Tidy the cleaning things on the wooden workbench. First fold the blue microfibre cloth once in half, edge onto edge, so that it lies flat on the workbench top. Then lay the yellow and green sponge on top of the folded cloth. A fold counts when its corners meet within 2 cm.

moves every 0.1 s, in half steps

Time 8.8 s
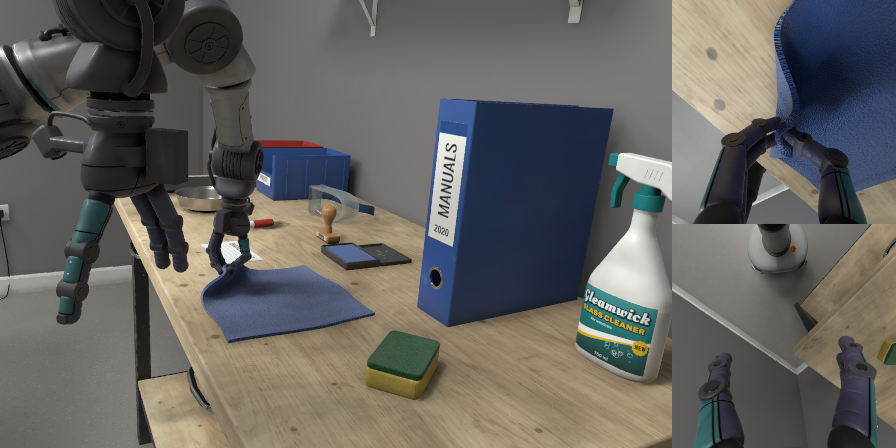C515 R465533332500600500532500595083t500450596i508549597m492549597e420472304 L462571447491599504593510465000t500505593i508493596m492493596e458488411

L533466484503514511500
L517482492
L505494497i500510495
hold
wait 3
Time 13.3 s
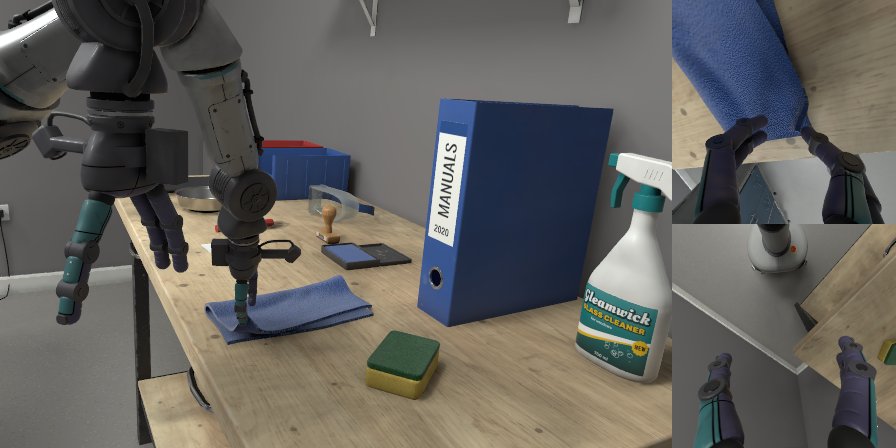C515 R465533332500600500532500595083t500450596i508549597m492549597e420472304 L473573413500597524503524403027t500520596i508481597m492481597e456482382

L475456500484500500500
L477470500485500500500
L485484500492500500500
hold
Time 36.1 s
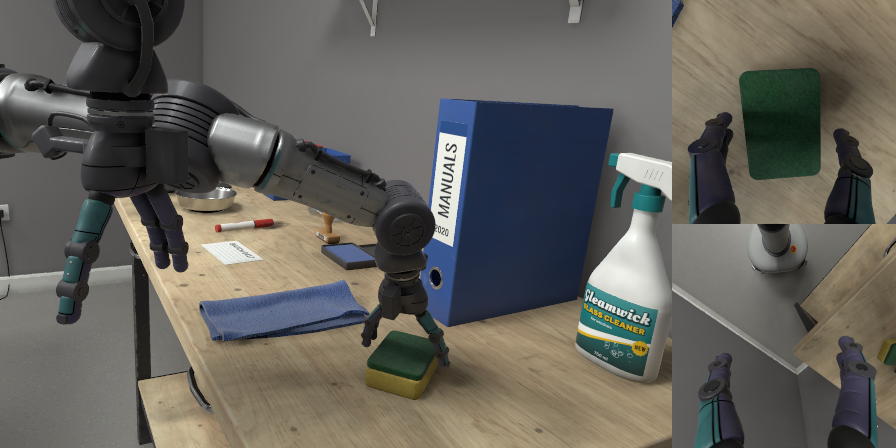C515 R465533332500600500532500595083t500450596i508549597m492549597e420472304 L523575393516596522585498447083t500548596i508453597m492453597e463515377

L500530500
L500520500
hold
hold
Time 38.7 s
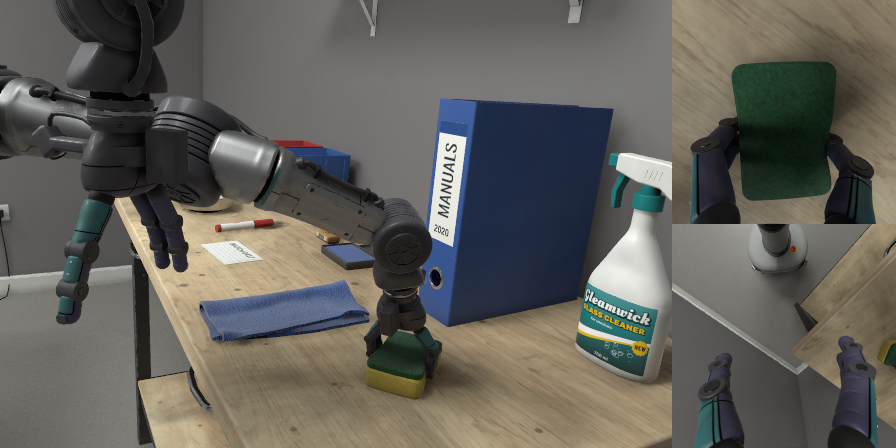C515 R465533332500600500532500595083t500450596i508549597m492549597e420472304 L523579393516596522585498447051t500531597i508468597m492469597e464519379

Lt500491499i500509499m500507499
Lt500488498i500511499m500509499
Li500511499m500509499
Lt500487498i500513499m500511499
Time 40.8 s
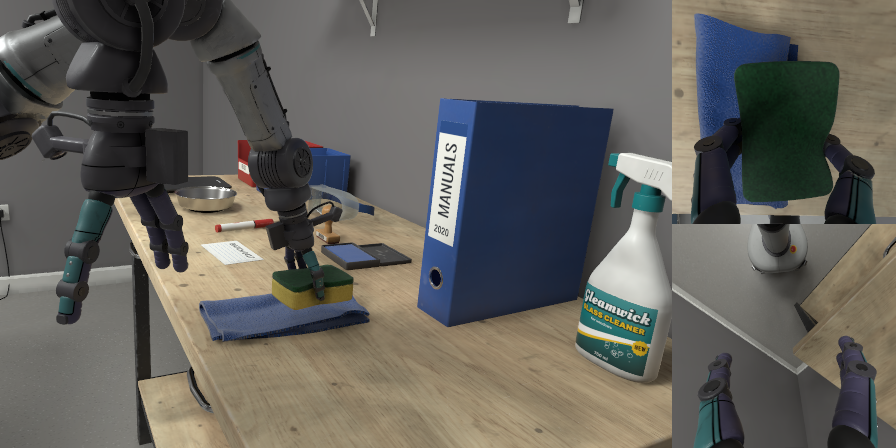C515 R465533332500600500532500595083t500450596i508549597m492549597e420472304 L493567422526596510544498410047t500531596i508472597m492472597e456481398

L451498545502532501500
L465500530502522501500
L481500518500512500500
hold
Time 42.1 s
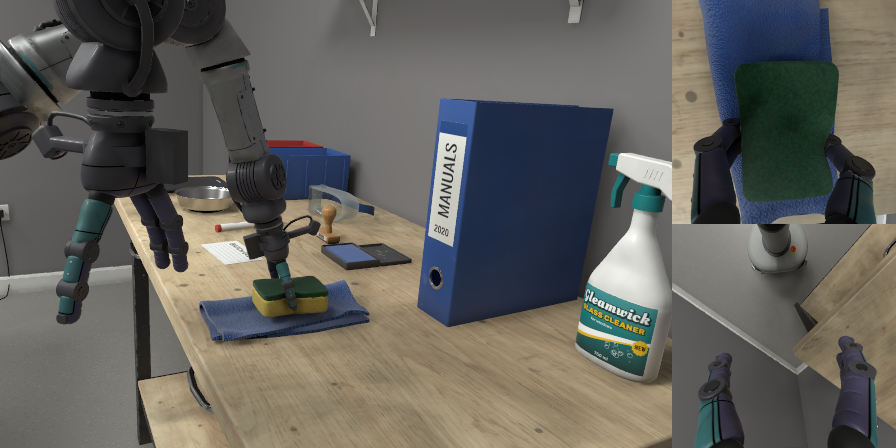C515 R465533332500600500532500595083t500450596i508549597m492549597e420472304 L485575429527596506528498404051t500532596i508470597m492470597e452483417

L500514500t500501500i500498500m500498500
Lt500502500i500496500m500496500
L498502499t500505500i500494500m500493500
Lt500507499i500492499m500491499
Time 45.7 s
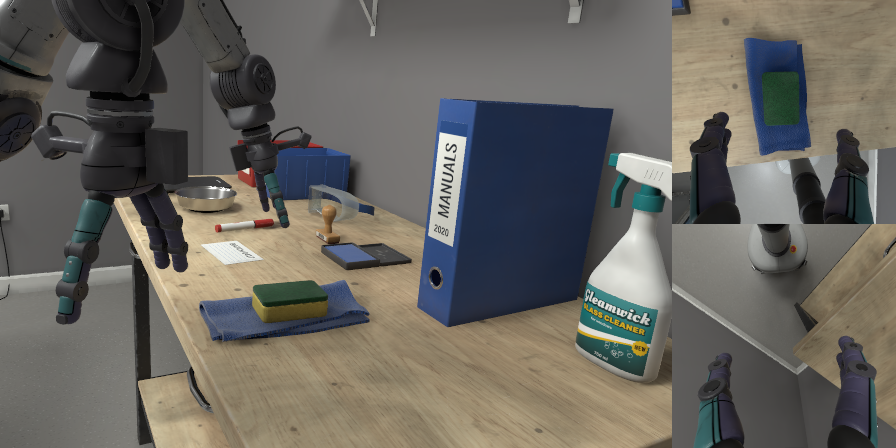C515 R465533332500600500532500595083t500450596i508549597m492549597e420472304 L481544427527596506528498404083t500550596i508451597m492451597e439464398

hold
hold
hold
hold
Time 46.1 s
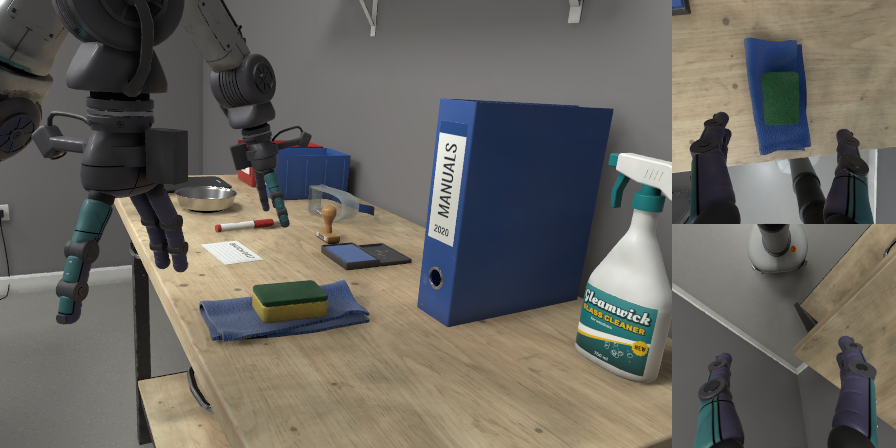C515 R465533332500600500532500595083t500450596i508549597m492549597e420472304 L481544427527596506528498404083t500550596i508451597m492451597e439464398

hold
hold
hold
hold
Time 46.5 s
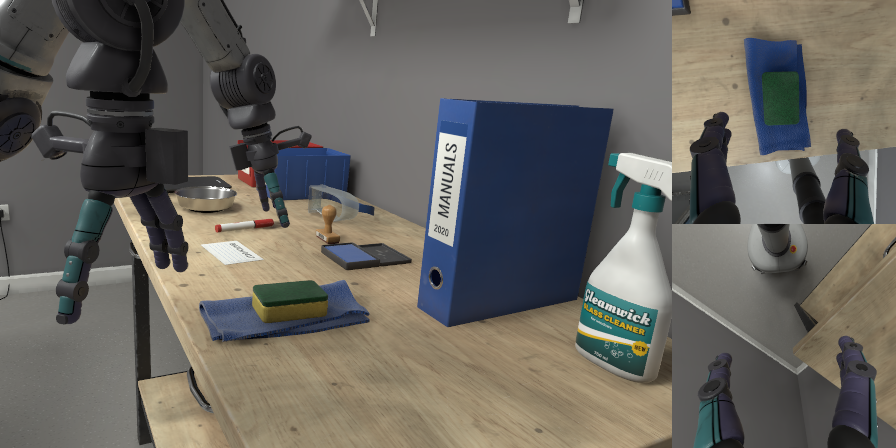C515 R465533332500600500532500595083t500450596i508549597m492549597e420472304 L481544427527596506528498404083t500550596i508451597m492451597e439464398

done
